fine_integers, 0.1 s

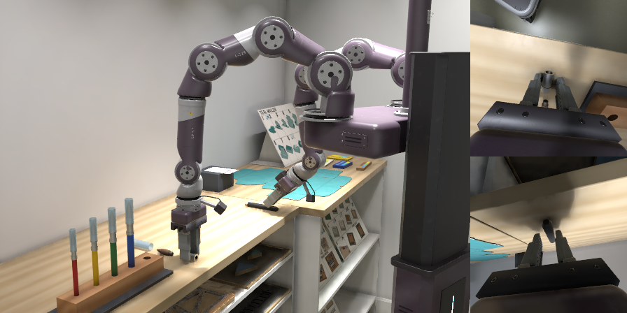R 468 -26 892, 65 23 -73, -34 94 0, 28. L 295 439 881, 0 0 -100, -33 94 0, 31. Base. Camera -739 1174 1396, 74 -64 -20, -65 -76 0
46807,-2603,89230,-4061,23555,1630,2836,29545,43932,88150,-5334,30934,-33,3133,0,0,0

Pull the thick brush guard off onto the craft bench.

46752,-2680,91140,-4054,23548,1639,2836,29492,43857,89433,-5321,30946,-55,3133,-13,5,1
